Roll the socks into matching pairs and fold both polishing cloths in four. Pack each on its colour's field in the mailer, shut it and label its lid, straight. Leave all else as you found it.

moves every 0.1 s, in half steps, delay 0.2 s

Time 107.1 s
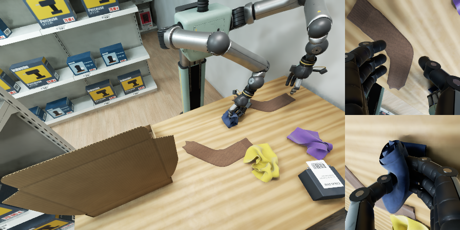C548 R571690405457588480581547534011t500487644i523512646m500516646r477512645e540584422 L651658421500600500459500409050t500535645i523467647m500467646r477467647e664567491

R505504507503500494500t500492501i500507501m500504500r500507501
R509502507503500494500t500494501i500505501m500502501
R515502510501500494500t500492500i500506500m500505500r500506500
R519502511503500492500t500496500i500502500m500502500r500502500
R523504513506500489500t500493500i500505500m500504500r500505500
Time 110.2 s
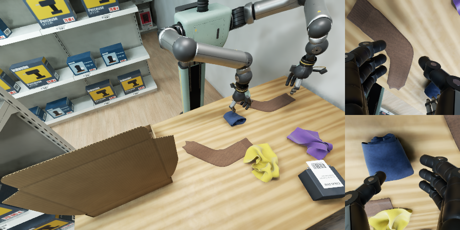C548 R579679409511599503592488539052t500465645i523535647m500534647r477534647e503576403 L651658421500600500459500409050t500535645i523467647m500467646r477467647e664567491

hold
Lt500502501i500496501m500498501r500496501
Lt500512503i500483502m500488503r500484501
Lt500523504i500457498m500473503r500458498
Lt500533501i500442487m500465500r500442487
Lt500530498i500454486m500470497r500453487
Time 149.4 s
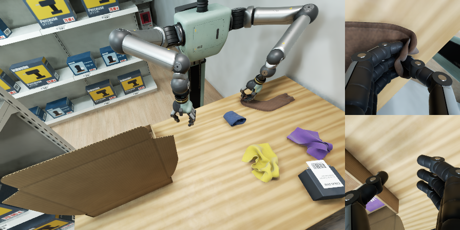C548 R497657375500600501599500485045t500468645i523531647m500531647r477530647e438566415 L602693446467593518419462545002t500509643i523493645m500488647r477494645e667589485

L515504492513500526500t500498500i500500501m500505499e494508487
L515508492513500522500t500499500i500499501m500504499r500498501e486494472
L515510492512500520500t500499500e477480463
L515510494510500519500e475480462
L515510496510500517500t500499499m500503499e473490462
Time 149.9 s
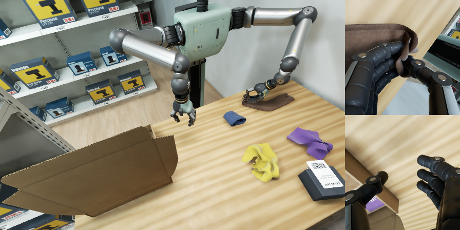C548 R497657375500600501599500485045t500468645i523531647m500531647r477530647e438566415 L606694444449581529430441539003t500510644i523492646m500489647r477493646e665590483

L512508498507500511500e480494471
L508504499500500500500t500501500i500499501m500502500r500499501e493494489
L504500501493500491500t500502500i500497500m500500499r500497500e500490502
L502498502492500485500t500502500i500497500r500497500
L502498502490498483500t500503500i500497500m500499499r500496500
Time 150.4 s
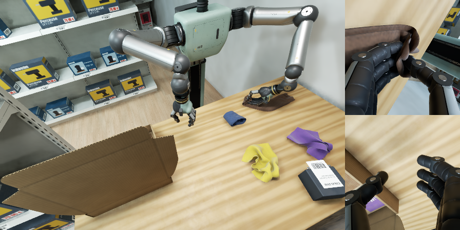C548 R497657375500600501599500485045t500468645i523531647m500531647r477530647e438566415 L609696442440572534437431535004t500511644i523492646m500489647r477492646e661587476

L502498500490500483500m500498500
L502500498490500483500t500503500i500498500e503494506
L502500498490500483500t500501500i500498500e509504511
L504498501488500480500t500503500i500497500m500497500r500497500
L504498501488500480500t500502500i500497500
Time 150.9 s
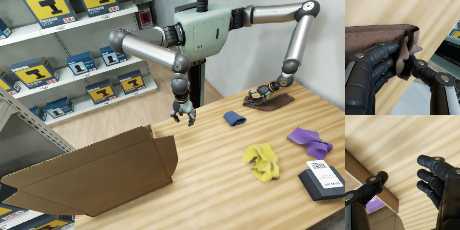C548 R497657375500600501599500485045t500468645i523531647m500531647r477530647e438566415 L610696442453584526426446541009t500515645i523488647m500487646r477488646e663583480

L504498501488500480500t500503500i500497500m500497500r500496500e500496502
L504498499489500478500t500504500i500495500m500496500r500495500e502506502
L504498497489500478500t500503500i500497500m500497500r500497500
L506498497488500480500t500506500i500494500m500495500r500495500
L504496499488500480500t500503500i500498500m500498500r500498500
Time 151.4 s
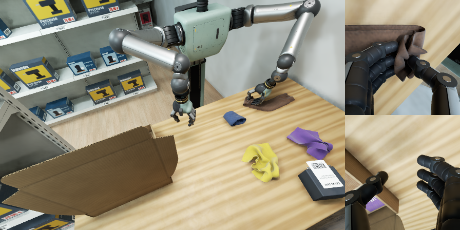C548 R497657375500600501599500485045t500468645i523531647m500531647r477530647e438566415 L612696441470594517418466546017t500518645i523483646m500483646r477483646e663582481

L502496502490500481500t500505500i500495500m500495500r500495500
L497490504490500481500t500502500i500498500m500498500r500498500
L493482505488500480500t500505500i500495500m500495500r500495500e491492491
L491476507490500483500t500502500i500498500m500498500r500498500e497496496
L489470509490500485500t500505500i500496500m500495500r500495500
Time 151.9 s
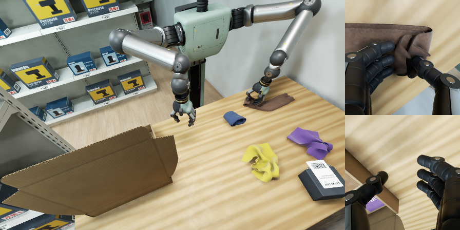C548 R497657375500600501599500485045t500468645i523531647m500531647r477530647e438566415 L613695440486599508414484548026t500523645i523479647m500479647r477479646e662579480

L489466509492500485500t500502500i500498500m500498500r500498500
L489466509494500485500t500504500i500497500m500496500r500497500
L491474505495500489500t500502500m500498500r500498500
L496486503i500498500
hold
